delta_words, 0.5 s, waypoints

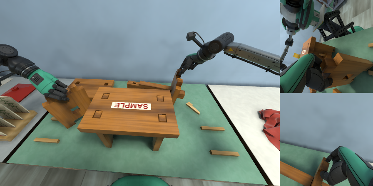R 228 308 483, -38 92 -1, 26 11 96, 13, tips 15 27 124, 15 66 125, 7 45 62, -10 43 56, -22 42 51. L -349 337 318, 30 91 30, -71 0 71, 10, tips 15 -28 124, 15 -63 125, 7 -44 73, -10 -40 65, -21 -39 58. Base. Head 0 39. Camera 1329, 0 70 71, 100 0 0

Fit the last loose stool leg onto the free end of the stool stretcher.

R right 2 down 5 near 2 tipnear 1 close 13t504536484i506468487m500500500r500500500l501500501 L right 12 up 31 away 11 ccw 2 close 10t503465485i506531485m500500494r500500494l500500495 B500500500
